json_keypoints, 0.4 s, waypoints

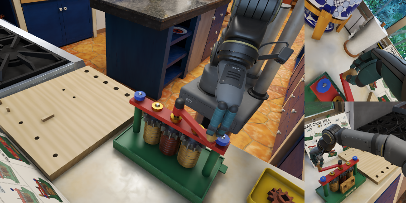R 542 196 218, -1 -1 -100, 95 32 -1, 16, tips 13 24 104, 18 52 105, 3 52 106. Base. Camera 846 267 471, -63 -48 -61, -67 74 11
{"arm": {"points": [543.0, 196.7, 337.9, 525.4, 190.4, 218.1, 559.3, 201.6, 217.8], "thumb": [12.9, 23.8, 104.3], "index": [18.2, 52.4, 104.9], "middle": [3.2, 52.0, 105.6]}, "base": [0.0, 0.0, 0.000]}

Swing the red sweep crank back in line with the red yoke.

{"arm": {"points": [532.2, 199.0, 338.1, 522.6, 194.4, 218.1, 542.1, 203.2, 218.1], "thumb": [12.9, 30.7, 103.1], "index": [18.0, 50.0, 104.2], "middle": [3.2, 47.9, 103.6]}, "base": [-0.1, 0.3, 0.000]}
